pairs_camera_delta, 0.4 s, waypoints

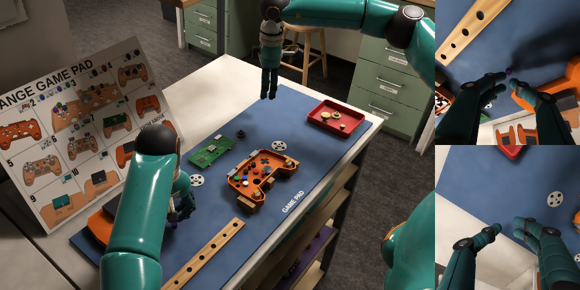R 136 -150 1109, 0 75 66, -2 66 -75, 19, tips 0 -19 146, 12 18 147, -12 17 147. L -94 143 845, 2 61 79, -98 15 -10, 4, tips 0 11 146, 12 -10 147, -12 -10 146. Base. Camera 720, 0 -75 -66

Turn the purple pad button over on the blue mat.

R: position x=+0 y=+0 z=+0 grip=+1 thumb thumb_x=+0 thumb_y=+0 thumb_z=+0 index index_x=+0 index_y=+0 index_z=+0 middle middle_x=+0 middle_y=+0 middle_z=+0 | L: position x=-1 y=+6 z=+5 grip=-1 thumb thumb_x=+0 thumb_y=+0 thumb_z=+0 index index_x=+0 index_y=+0 index_z=+0 middle middle_x=+0 middle_y=+0 middle_z=+0 | base forward=+0 left=+0 turn_left=+0.0
